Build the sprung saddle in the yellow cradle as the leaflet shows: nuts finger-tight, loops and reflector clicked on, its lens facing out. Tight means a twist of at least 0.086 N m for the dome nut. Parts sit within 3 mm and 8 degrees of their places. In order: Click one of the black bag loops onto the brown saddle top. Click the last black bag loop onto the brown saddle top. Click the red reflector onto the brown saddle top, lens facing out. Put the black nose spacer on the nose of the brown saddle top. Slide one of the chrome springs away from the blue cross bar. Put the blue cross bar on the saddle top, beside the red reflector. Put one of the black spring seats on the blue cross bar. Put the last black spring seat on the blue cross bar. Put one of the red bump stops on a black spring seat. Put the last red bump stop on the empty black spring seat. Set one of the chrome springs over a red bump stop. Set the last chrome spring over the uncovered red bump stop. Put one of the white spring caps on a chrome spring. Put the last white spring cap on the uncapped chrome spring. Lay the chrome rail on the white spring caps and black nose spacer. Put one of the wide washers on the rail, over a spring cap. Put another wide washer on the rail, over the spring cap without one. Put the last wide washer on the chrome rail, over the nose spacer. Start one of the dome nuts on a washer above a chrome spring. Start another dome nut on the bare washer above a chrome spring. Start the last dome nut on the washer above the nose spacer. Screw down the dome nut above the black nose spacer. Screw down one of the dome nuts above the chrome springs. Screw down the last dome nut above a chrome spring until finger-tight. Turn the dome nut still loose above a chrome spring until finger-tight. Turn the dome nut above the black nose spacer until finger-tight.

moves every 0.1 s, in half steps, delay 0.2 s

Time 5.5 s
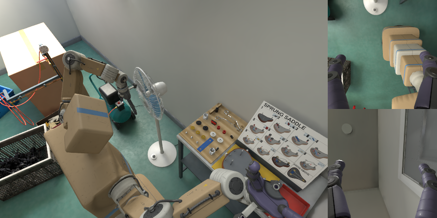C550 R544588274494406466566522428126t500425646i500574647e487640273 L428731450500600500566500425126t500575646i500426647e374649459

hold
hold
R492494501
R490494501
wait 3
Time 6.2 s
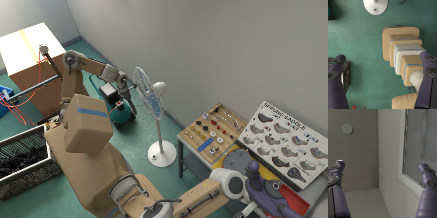C550 R543588274494406465566522428126t500425646i500574647e487640273 L428731450500600500566500425126t500575646i500426647e374649459

B500500501
B501499506
B502497514
B502495524
B503493534
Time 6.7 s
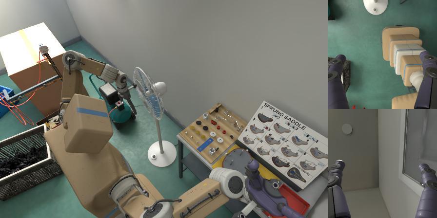C550 R544588275495406465567522429126t500425646i500574647e488640273 L427731450500600500567500426126t500575646i500426647e373649459

B505490544
B506488553
B507488559
B508487566
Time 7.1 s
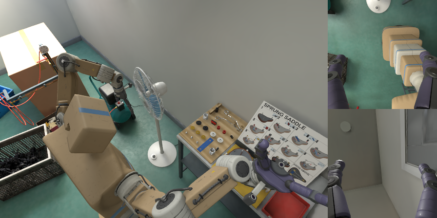C550 R553588287498406465573522436126t500425646i500574647e498640280 L420731450500600500574500432126t500575646i500426647e366649454

B509485572
B509484578
B509484579
B510483581
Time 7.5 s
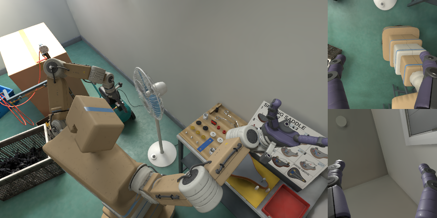C550 R569588316505406465584522451126t500425646i500574647e516640298 L407731450500600500585500448126t500575646i500426647e353649443

B510483582
B510483583
B510483581
B509484577
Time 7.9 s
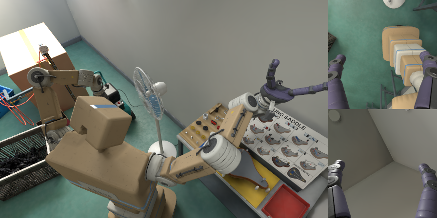C550 R580588348512406467593522469126t500425646i500574647e533640323 L394731446500600500594500466126t500575646i500426647e341649426

B508485573
B508486567
B508487561
B506489553
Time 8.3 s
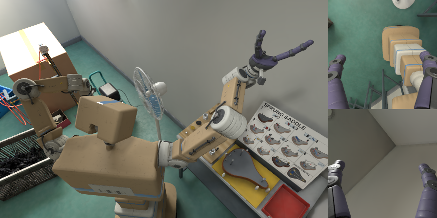C550 R583588391520406471597522494126t500425646i500574647e544640351 L378731437500600500600500492126t500575646i500426647e333649407

B505491545
B504493536
B503494526
B502496516
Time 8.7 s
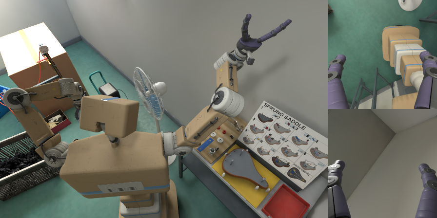C550 R580588418524406475597522510126t500425646i500574647e547640372 L369731430500600500600500508126t500575646i500426647e330649393

B501499506
hold
hold
hold
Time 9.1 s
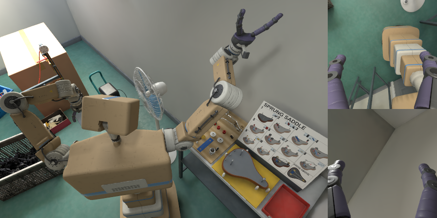C550 R578588427526406476596523515126t500425646i500574647e547640379 L367731428500600500599500514126t500575646i500426647e329649388

hold
R498498496500498500500
R500498494502492504500
R501500492507482508500
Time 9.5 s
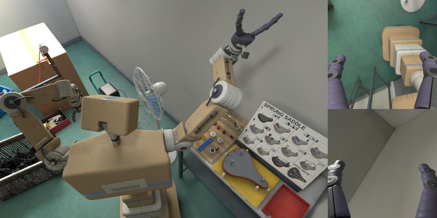C550 R577588426526406476596522515126t500425646i500574647e547640379 L367731428500600500599500514126t500575646i500426647e329649388

R505504492513466511500
R509506489517452515500
R509508489519440519500
R509508489521434521500
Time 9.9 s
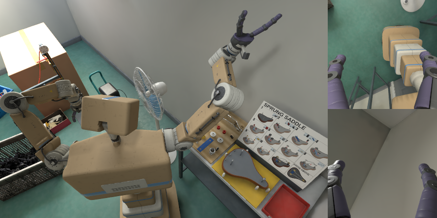C550 R578589426533409476592526529126t500425646i500574647e549641377 L367731428500600500599500513126t500575646i500426647e329649388

R507508489526430522500
R505506492527430520500
R504504494527432518500
R504504494527430518500
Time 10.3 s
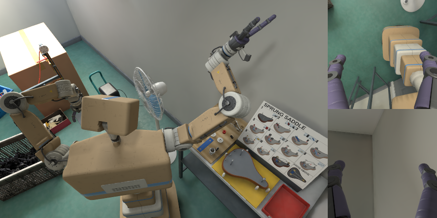C550 R582592424557419483563530572126t500425646i500574647e556646370 L367731428500600500599500513126t500575646i500426647e329649388

R502504494529432516500
R502502494529432516500
R500500496529434514500
R498500496531434514500
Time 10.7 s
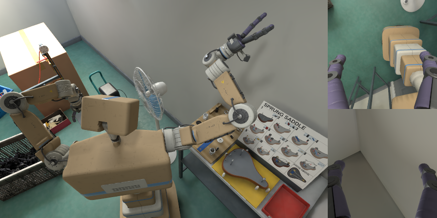C550 R583593424571429498521519596126t500425646i500574647e565656366 L367731428500600500599500513126t500575646i500426647e329649388

R498498494533434514500
R498498494533432512500
R498498494535432512500
R496496494535434512500
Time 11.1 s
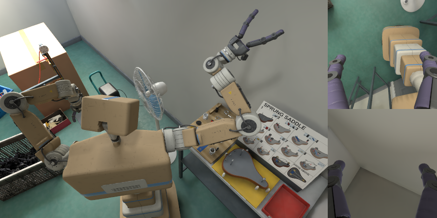C550 R584594425574436519472496596126t500425646i500574647e573670368 L367731428500600500599500513126t500575646i500426647e329649388

R497496492535436510500
R497494488537436509500
R499494486539436509500
R501498486541436509500
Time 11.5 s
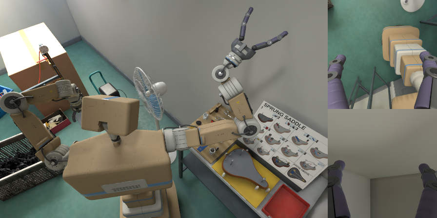C550 R584595425564434540428467561126t500425646i500574647e577687377 L367731428500600500599500513126t500575646i500426647e329649388

R505502488543436509500
R507504487545438509500
R507506487547440509500
R509508485549442509500e470564554
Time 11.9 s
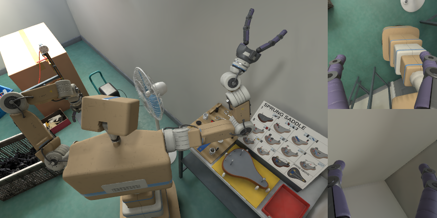C550 R585595423548425546414450510126t500425646i500574647e576701387 L367731428500600500599500513126t500575646i500426647e329649388

R511512485549442509500e464562555
R513516485551444508500e458558557
R515520485555446510500e448552564
R515524487555448510500e442544566
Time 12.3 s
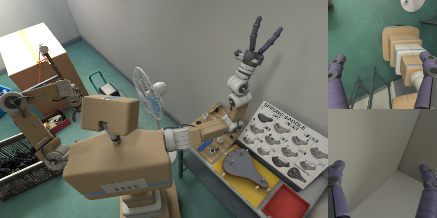C550 R586596422537415538422449463126t500425646i500574647e570714399 L367731428500600500599500513126t500575646i500426647e329649388

R515528487557448510500
R515530487557452512500
R517536485561454514500
R517542485563456516500
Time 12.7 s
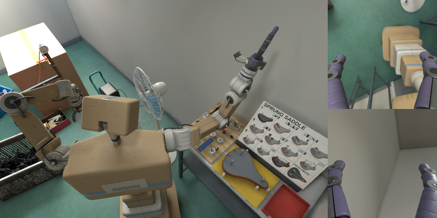C550 R590602418532406513454472416126t500425646i500574647e559723413 L367731428500600500599500513126t500575646i500426647e329649388

R519548487563460518500
R519554487563462518500
R519562485566466519500
R517566485566468523500
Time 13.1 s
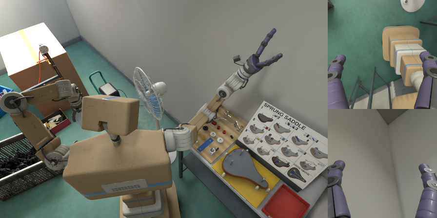C550 R595612415543411484486511402126t500425646i500574647e542725427 L367731428500600500599500513126t500575646i500426647e329649388

R515574485568472525500
R515582485568476529500
R515590485566480531500
R513600483566482533500
